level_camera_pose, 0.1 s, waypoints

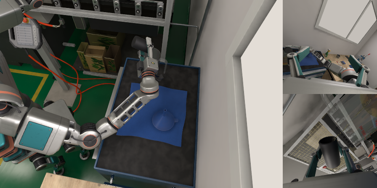R 10 735 737, -7 -6 100, -51 86 1, 58. L -442 418 681, 72 7 -69, -66 -25 -71, 144. Camera 949, -1 86 52, 100 1 0
R503684434493494600449586501058 L389604420572507431434475429144

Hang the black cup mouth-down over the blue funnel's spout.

R504684434494493600439579502048
